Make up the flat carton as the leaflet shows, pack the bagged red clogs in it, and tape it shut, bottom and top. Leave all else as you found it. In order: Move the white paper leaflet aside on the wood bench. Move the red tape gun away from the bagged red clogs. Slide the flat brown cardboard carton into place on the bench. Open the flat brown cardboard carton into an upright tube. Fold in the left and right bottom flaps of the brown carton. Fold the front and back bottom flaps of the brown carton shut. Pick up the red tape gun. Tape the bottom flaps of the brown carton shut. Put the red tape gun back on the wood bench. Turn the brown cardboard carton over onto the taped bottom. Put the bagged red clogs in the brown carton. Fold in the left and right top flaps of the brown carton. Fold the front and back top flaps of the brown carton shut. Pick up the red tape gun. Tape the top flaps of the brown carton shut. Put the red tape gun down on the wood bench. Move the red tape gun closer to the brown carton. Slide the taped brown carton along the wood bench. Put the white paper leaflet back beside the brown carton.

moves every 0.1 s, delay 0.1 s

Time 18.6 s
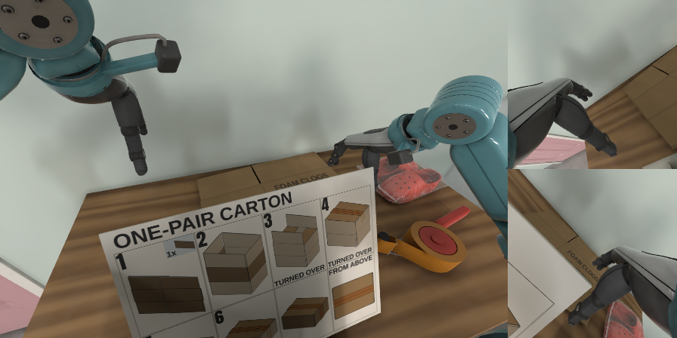C540 R554579338500600500460500592096t515488623i521606624m504606625e612577288 L454548322500600500540500408096t515512623i521394624m504394625e408535268 E476540

hold
R500498500 L500498500
R500494500e502492498 L500494499e501495499
R500489499e504485497 L501489499e502490497
R501485499e505479496 L501484499e504486496
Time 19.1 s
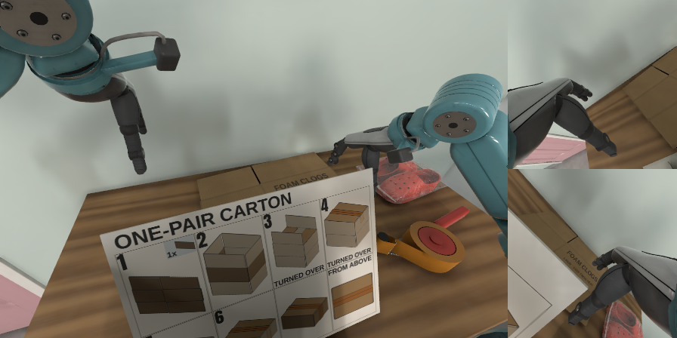C540 R554578339500600500460500592096t515488623i521606624m504606625e612577289 L453547322500600500540500408096t515512623i521394624m504394625e408536269 E476540

R500481499e505476496 L500481499e505485496
R500476500e504471497 L500476500e506481495
R500472500501500500500e505468498 L500472500501500500500e507478495
R500472500e505468498 L500473500e506479496
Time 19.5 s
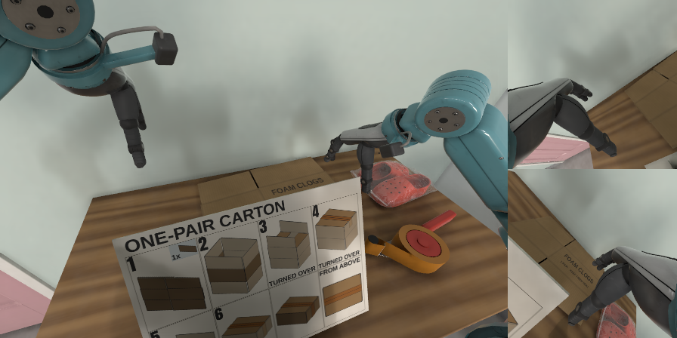C540 R553578342500600500460500592096t515488623i521606624m504606625e612575291 L452546326500600500540500408096t515512623i521394624m504394625e409537270 E476540

R500476500e503472497 L500477500e506480496
R500477500e503474497 L500477500e505479496
R500479500e502475497 L500479500e505480496
R500479500e502475497 L500479500e504480496
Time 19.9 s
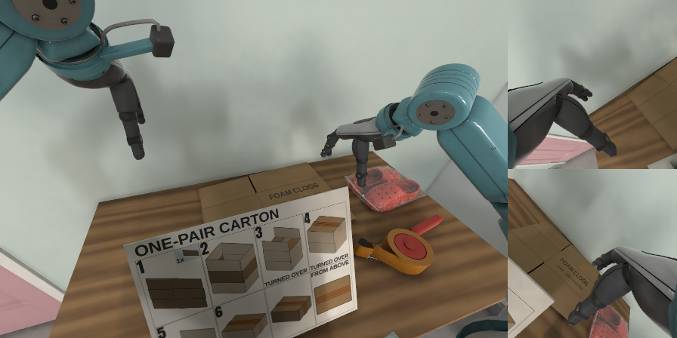C540 R551576345500600501460499592096t515488623i521606624m504606625e612572294 L451545329500600501540501408096t515512623i521394624m504394625e410538272 E476540

R500479500e502475497 L500479500e505480496
R500478500e502475498 L500478500e505480496
R500479500e502476498 L500479500e504481497
R500481500e501478498 L500481500e504482497
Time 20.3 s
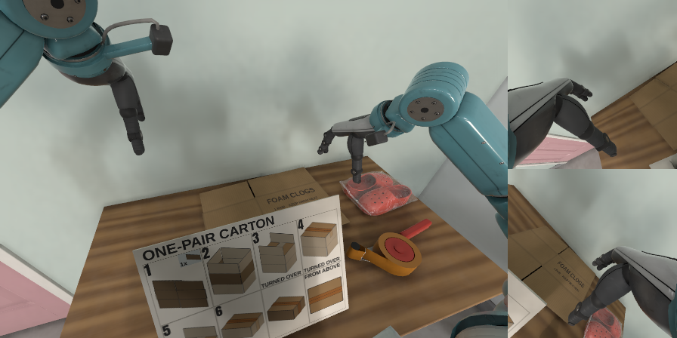C540 R550577348500600501460499592096t515488623i521606624m504606625e612570296 L449546332500600501540501408096t515512623i521394624m504394625e410539273 E476540

R500481500e501478497 L500482500e504482497
R499478500e501475498 L500479500e505480497
R500478500e501474498 L500478500e505479497
R500477501e501474498 L500477500e505479497
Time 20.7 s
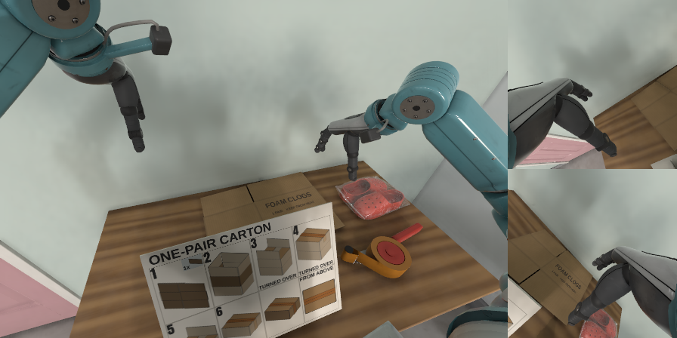C540 R549577351500600501460499592096t515488623i521606624m504606625e611570297 L448546335500600501540501408096t515512623i521394624m504394625e411540274 E476540

R500478501e501475499 L499477501e505479498
R500479500e501477499 L499479501e504481498
R500482500e501479498 L500483500e504483498
R500481500e501478498 L500482500e504483498
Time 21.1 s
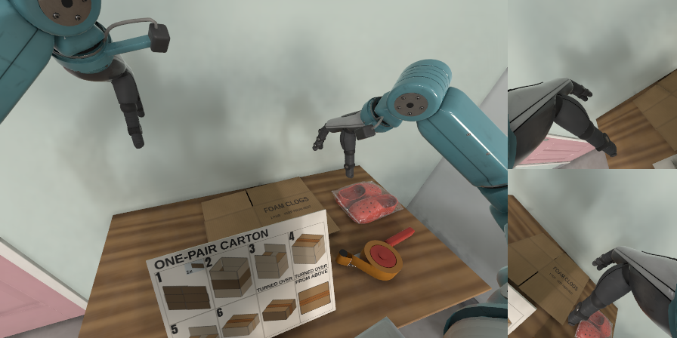C540 R548577353500600501460500592096t515488623i521606624m504606625e611568299 L447546337500600501540501408096t515512623i521394624m504394625e412540275 E476540

R500480500e501477499 L500480500500500500500e505482499
R500481500e501478499 L500481500e505484499
R500484501499500500500e501479498 L500484501e505486499
R500487501e502480496 L500488501e504489499
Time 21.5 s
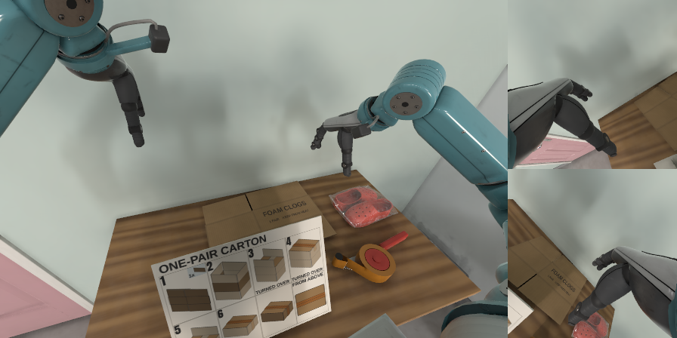C540 R547578355500600501460500592096t515488623i521606624m504606625e611567300 L447547338500600501540501408096t515512623i521394624m504394625e413542276 E476540

R500492500e503485497 L500492500e504494499
Re502493498 L500497500499500500500e503500501
hold
R499499501
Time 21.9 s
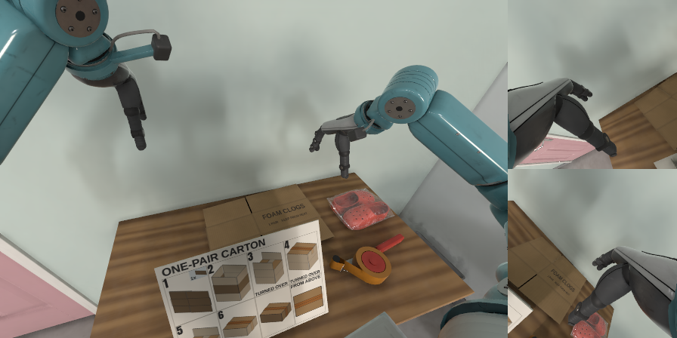C540 R547580355501600500460500592096t515488623i521606624m504606625e611566299 L446549339500600500540500408096t515512623i521394624m504394625e414544277 E476540

hold
hold
E501503
L500500500 E505519
E510544
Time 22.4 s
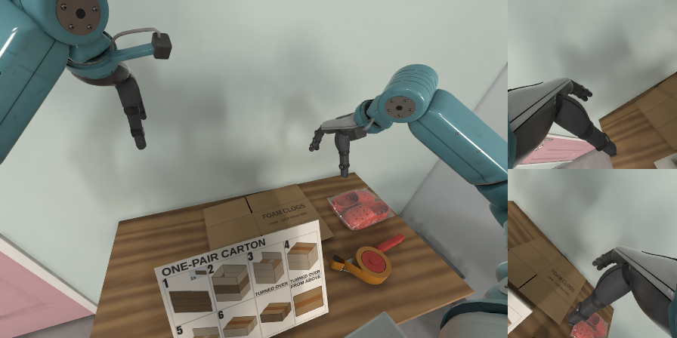C540 R547579355500600500460500592096t515488623i521606624m504606625e611566299 L446549339500600500540500408096t515512623i521394624m504394625e414544277 E476540

E514562
E514560
hold
hold
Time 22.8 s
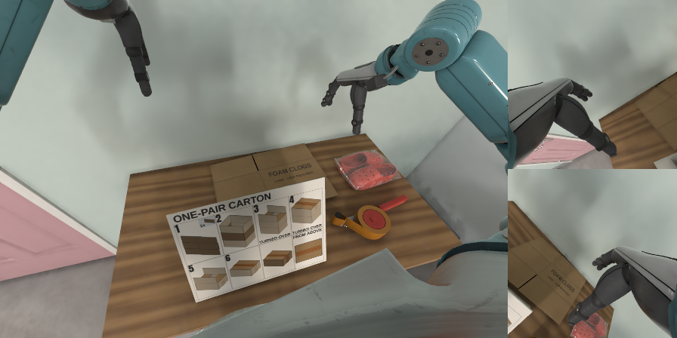C553 R553575355500600500464500593096t515488623i521606624m504606625e614562296 L452545344500600500535500406096t515512623i521394624m504394625e417540283 E479552

hold
hold
hold
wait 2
B500500499
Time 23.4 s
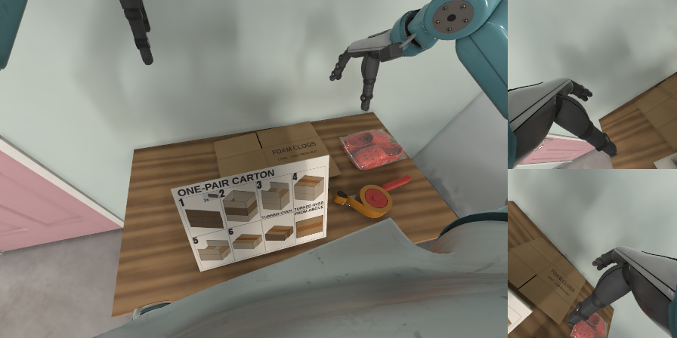C556 R555574355500600500466500594096t515488623i521606624m504606625e615560295 L454543346500600500534500406096t515512623i521394624m504394625e417539285 E480556

B500500492
B500500480
B499500467
B499500456
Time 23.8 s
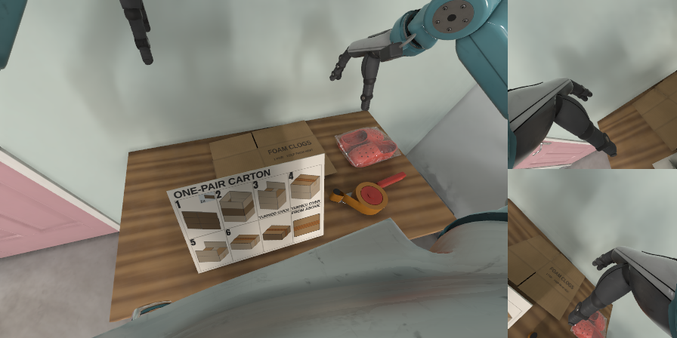C556 R555574355500600500466500594096t515488623i521606624m504606625e615560297 L454543346500600500534500406096t515512623i521394624m504394625e417539284 E480556

B499500446
B499500438
B498500431
B498500427
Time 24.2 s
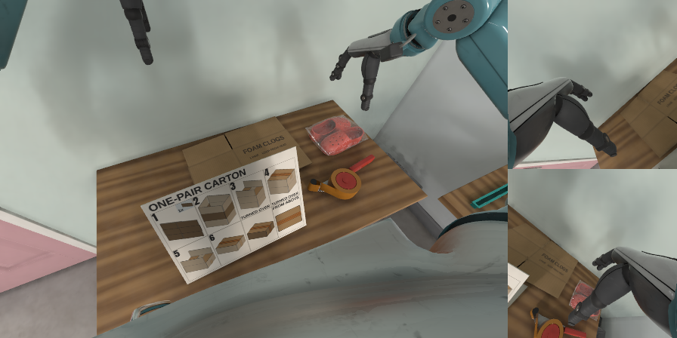C556 R555574355500600500466500594096t515488623i521606624m504606625e614560298 L454543346500600500534500406096t515512623i521394624m504394625e416539283 E480556

B498500425
B498500425
B499500427
B499500431
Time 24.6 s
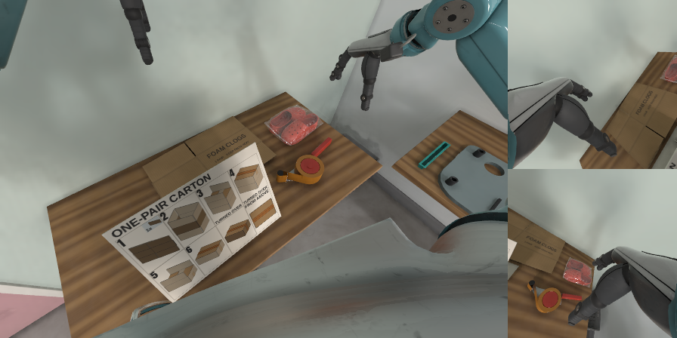C556 R555574355500600500466500594096t515488623i521606624m504606625e613560298 L454543346500600500534500406096t515512623i521394624m504394625e416539283 E480556

R500500500 B499500438
B499500446
B499500455
B499500466
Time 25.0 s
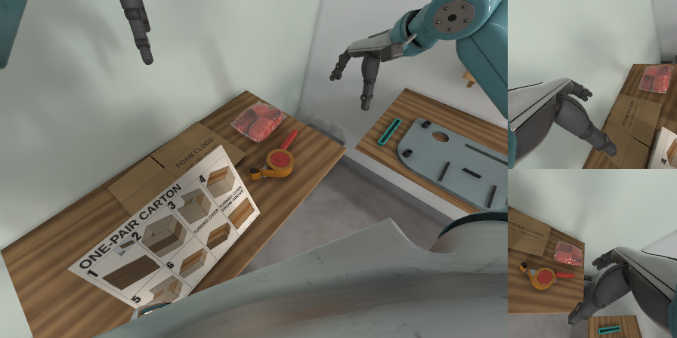C556 R555574355500600500466500594096t515488623i521606624m504606625e614560297 L454543346500600500534500406096t515512623i521394624m504394625e416539284 E480556

B499500479
B500500491
hold
hold
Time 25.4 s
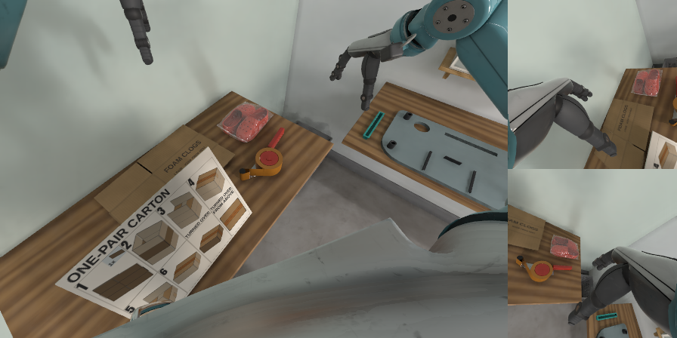C556 R555574355500600500466500594096t515488623i521606624m504606625e615560295 L454543346500600500534500406096t515512623i521394624m504394625e417539286 E480556

hold
hold
E502500
E517499
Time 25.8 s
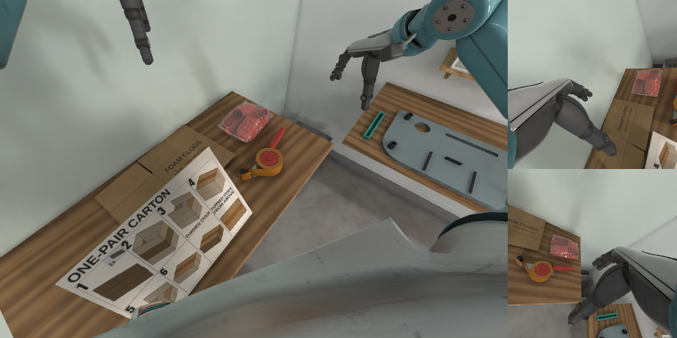C556 R555574355500600500466500594096t515488623i521606624m504606625e615560295 L454543346500600500534500406096t515512623i521394624m504394625e417539286 E480556

E544497
E571494
E585493
E576494
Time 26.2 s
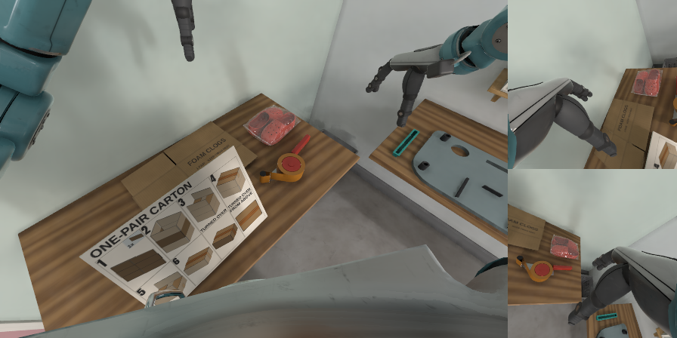C555 R578574342500600500485500599096t515488623i521606624m504606625e625561271 L477544353500600500515500401096t515512623i521394624m504394625e430539300 E491555

E549496
hold
hold
hold
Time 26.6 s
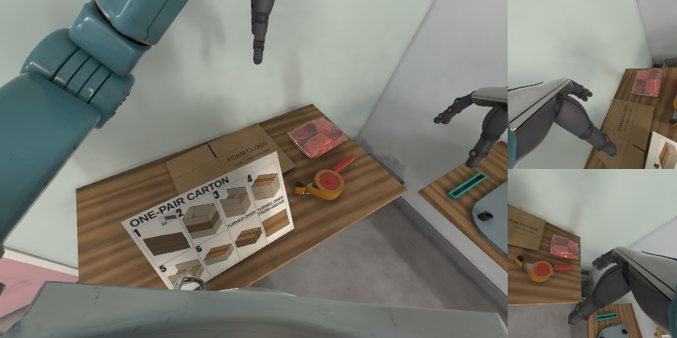C554 R600575322500600500507500600096t515488623i521606624m504606625e631561243 L503544354500600500493500400096t515512623i521394624m504394625e446539314 E504554

hold
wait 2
L487516492495494499500t500497501i500503501m500503500e481500501
L474532483490489498500t500492501i500508501m500509500e464502501
L467540480488486497500t500489501i500511501m500512500e456509498
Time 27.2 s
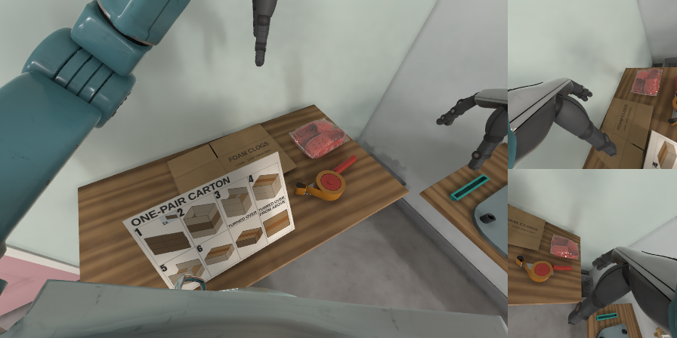C554 R600575322500600500507500600096t515488623i521606624m504606625e630561242 L502546353500600497496497400096t515512623i521395624m504394625e443539314 E504554

L467541480488486497500t500489500i500512500m500512500e461511496
L468540480487486497500t500489500i500511500m500512500e460512493
L468539481487486497500t500488500i500511500m500512500e459507491
L467538481487486497500i500505500m500504500e459501489
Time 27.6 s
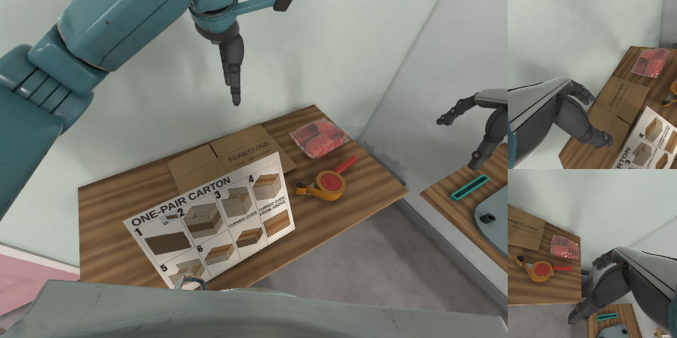C554 R600575322500600500507500600096t515488623i521606624m504606625e631561242 L489563344507598481515480403075t515498624i521409625m504408625e426544313 E504554

L466538481487487497500t500498500i500501500m500501500e458500486
L467538480487487497500t500498500i500501500m500501500e460497484
L469539478488487498500t500486499i500510499m500507499e461494482
L474541478490488498500t500499500i500502500m500502500e469501483
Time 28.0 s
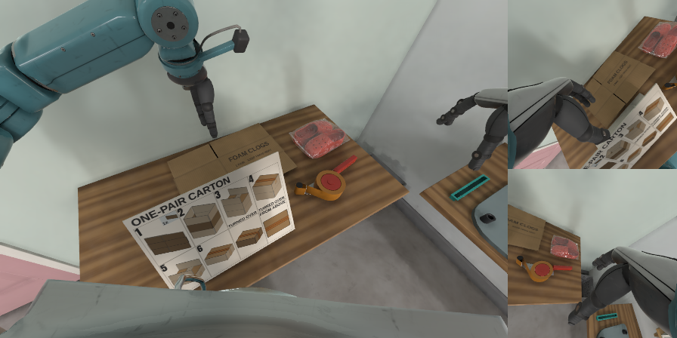C554 R600575322500600500507500600096t515488623i521606624m504606625e631561242 L475580335516592466532462413062t515491624i521414626m504414625e408544307 E504554

L482544478491490498500t500493500i500505500m500503500e478513485
L495546477t500506500i500496500m500499500
L506543478498498500500i500498500
L507527486m500499500
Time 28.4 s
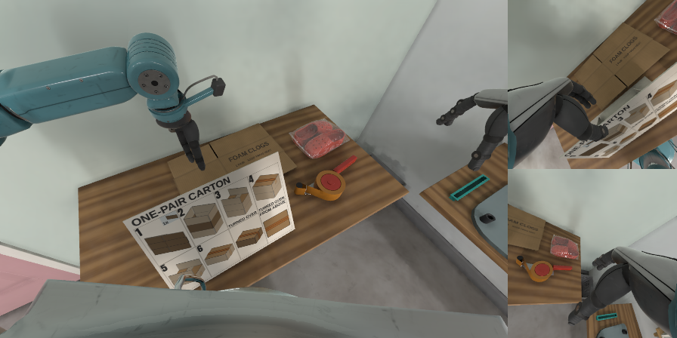C554 R600575322500600500507500600096t515488623i521606624m504606625e631561242 L468598325524587458543451424051t515485624i521420625m504418625e398548301 E504554

L503510495
hold
hold
L500499500
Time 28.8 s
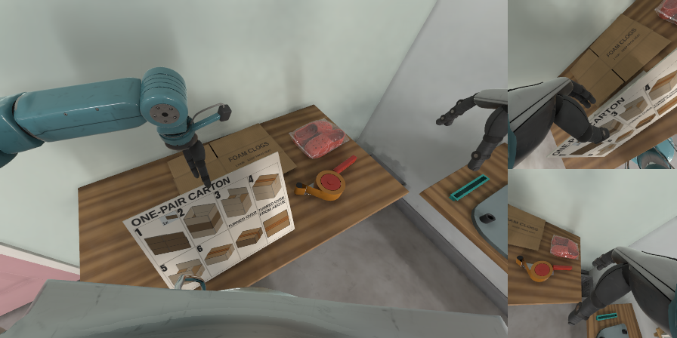C554 R600575322500600500507500600096t515488623i521606624m504606625e631561242 L469605321524587457543451424057t515489624i521417625m504417625e399552300 E504554

hold
hold
L500499501
hold
hold
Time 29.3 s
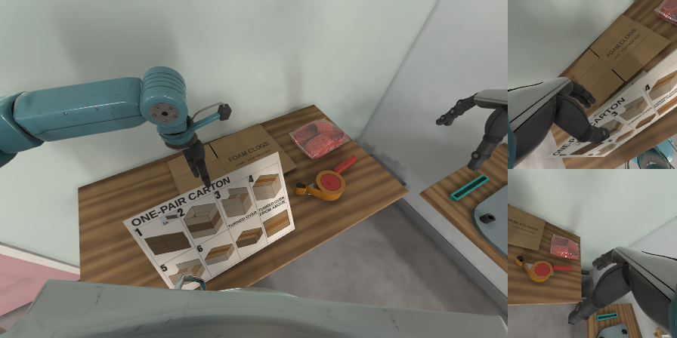C554 R600575322500600500507500600096t515488623i521606624m504606625e631561242 L470605322524587457543451424057t515489624i521417625m504417625e399552300 E504554

hold
L503509495
L505519490
L506523489
L506522489
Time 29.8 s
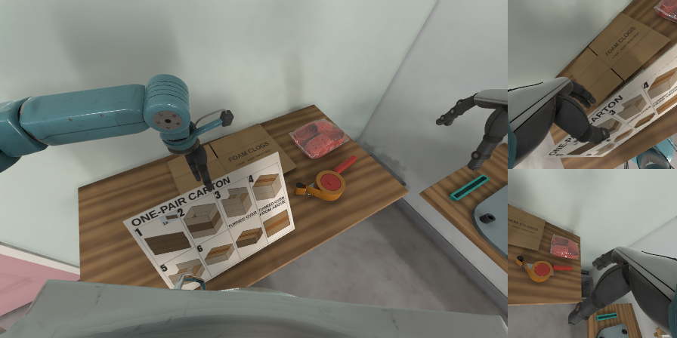C554 R600575322500600500507500600096t515488623i521606624m504606625e631561242 L471609320524587457543451424057t515489624i521417625m504417625e399554300 E504554

L507522489
L507521490
L504514494
hold
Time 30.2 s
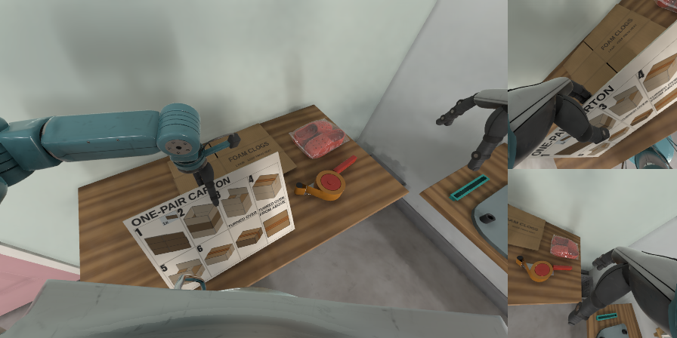C554 R600575322500600500507500600096t515488623i521606624m504606625e631561242 L473618315524587457543451424057t515489624i521417625m504417625e401559300 E504554

hold
hold
Lt500494500i500505500m500505500
hold
Li500505500m500505500
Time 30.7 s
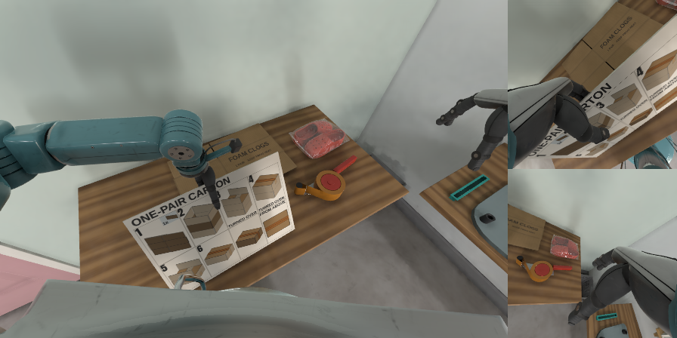C554 R600575322500600500507500600096t515488623i521606624m504606625e631561242 L474619315524587457543451424056t515489624i521418625m504418625e401560300 E504554

Lt500496500i500505500m500505500
Lt500496500i500505500m500505500
Li500505500m500505500
Lt500496500i500505500m500505500
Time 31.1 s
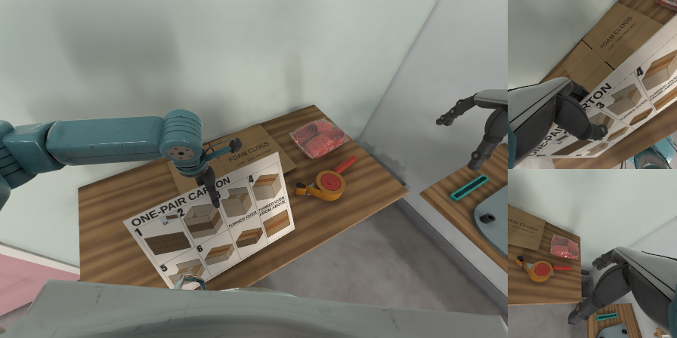C554 R600575322500600500507500600096t515488623i521606624m504606625e631561242 L474619315524587457543451424043t515482624i521425625m504425625e401560300 E504554

Lt500496500i500505500m500505500
Li500505500m500505500
Lt500496500i500502500m500502500
Lt500496500i500499500m500499500
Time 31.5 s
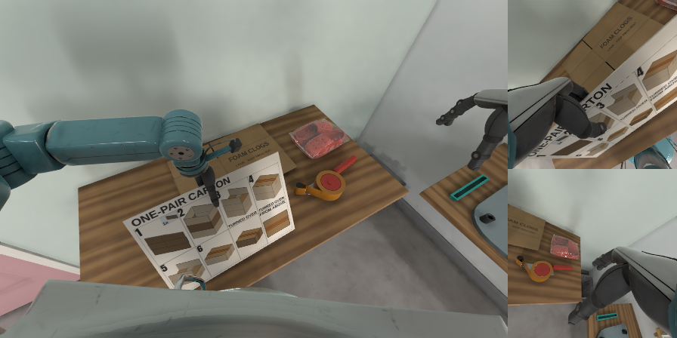C554 R600575322500600500507500600096t515488623i521606624m504606625e631561242 L474619315524587457543451424033t516478624i521430626m504430625e401560300 E504554

Lt499496500
Lt499496500i500499500
Lt500496500
Lt500496500
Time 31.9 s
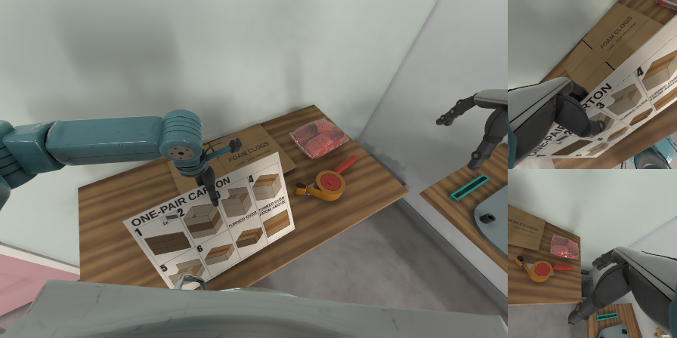C554 R600575322500600500507500600096t515488623i521606624m504606625e631561242 L474619315524587457543451424030t515474624i521429626m504429625e401560300 E504554

Lt500496500
Lt500496500
hold
Lt500497500
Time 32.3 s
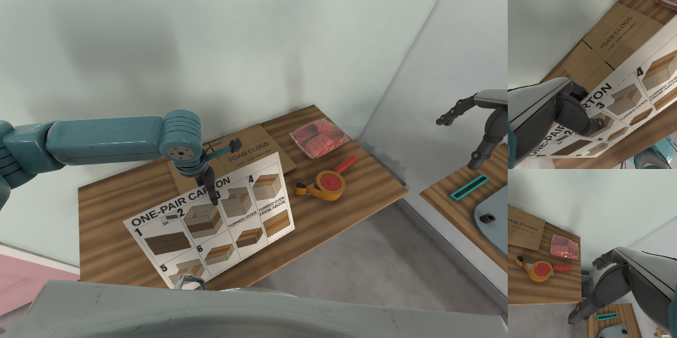C554 R600575322500600500507500600096t515488623i521606624m504606625e631561242 L474619315524587457543451424025t515469624i521429626m504429625e401560300 E504554

Lt500497500
Lt500497500
Lt500497500
Lt500497500
Lt500497500
Lt500497500
Lt500497500
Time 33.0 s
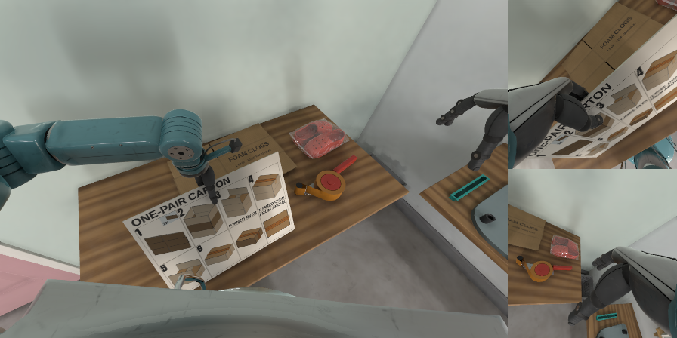C554 R600575322500600500507500600096t515488623i521606624m504606625e631561242 L474619315524587457543451424019t516463624i521429626m504429625e401560300 E504554

Lt500497500
Lt499497500
Lt499497500
Lt500499499i500503499m500501499
Lt501489495i500510498m500505499
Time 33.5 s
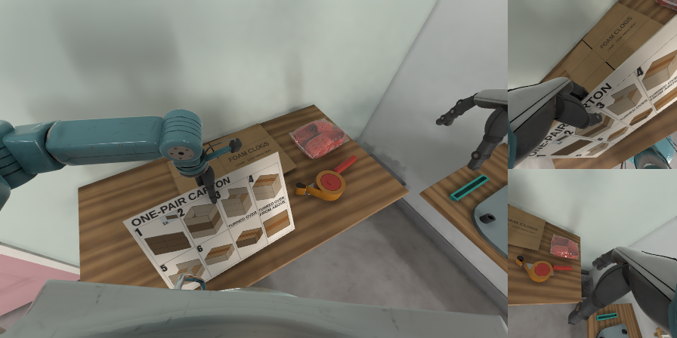C554 R600575322500600500507500600096t515488623i521606624m504606625e631561242 L474619315524587457543451424015t515459624i521429626m504429625e401560300 E504554

Lt503478489i499518495m500509497
Lt504471483i499522492m500511496
Lt503478487i499517493m500508497
Lt503480488i500518493
